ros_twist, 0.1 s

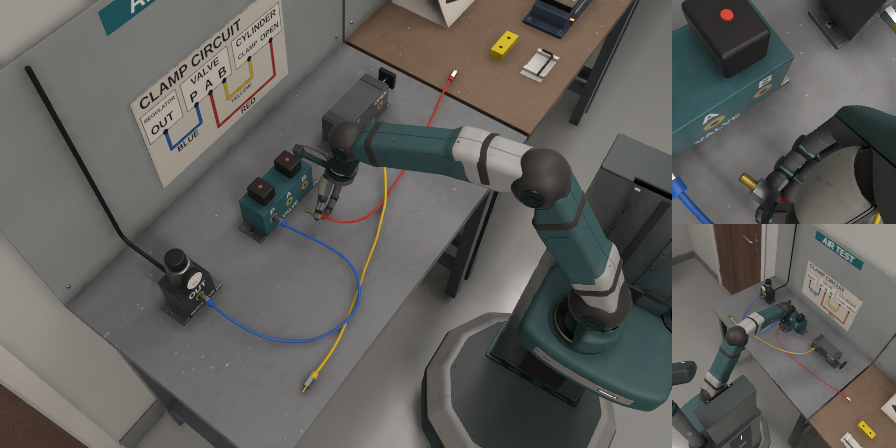R 169 -578 70, 61 -2 -79, -78 -22 -59, 10, tips 15 33 124, 21 59 125, 4 58 125. Base. Camera 785 -119 1238, -44 -30 -85, -55 83 -1

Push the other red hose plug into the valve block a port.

twist: {linear: {x: 0.007, y: -0.017, z: -0.030}, angular: {x: 0.27, y: -0.07, z: -0.63}}
gripper: {position: 0.000}
thumb: {thumb_x: 0.000, thumb_y: 0.000, thumb_z: 0.000}
index: {index_x: 0.000, index_y: 0.000, index_z: 0.000}
middle: {middle_x: 0.000, middle_y: 0.000, middle_z: 0.000}
cmd_vel: {linear: {x: 0.000, y: 0.000}, angular: {z: 0.00}}
